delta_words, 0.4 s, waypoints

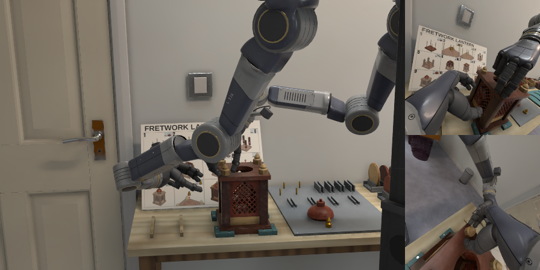R 54 396 1353, 0 100 1, -92 1 -40, 35, tips 15 22 124, 23 71 126, 6 71 125, -10 41 66, -21 39 59. L -26 437 1369, 86 49 14, 3 22 -98, 51, tips 15 -14 125, 24 -80 126, 6 -80 126, -10 -40 66, -21 -39 59. Base. Camera 581, -1 21 98, 100 3 0

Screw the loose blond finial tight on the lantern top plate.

R up 1 away 1 tipnear 1 ccw 51t499500500i500500500m500499500r500500500l500500500 L right 0 open 1t500500500i500500500m500500500r500500500l500500500
